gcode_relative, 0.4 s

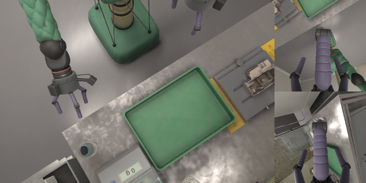R 620 -530 154, 75 -26 -61, -65 -16 -74, 102. L 604 -67 365, 0 0 -100, 0 -100 0, 102. Camera 814 -393 1007, -16 10 -98, 54 84 0

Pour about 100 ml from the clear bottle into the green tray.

T1 G91 G1 X26.4 Y-8.3 Z-23.5 A14.0 B-15.5 C-15.4 S102.0
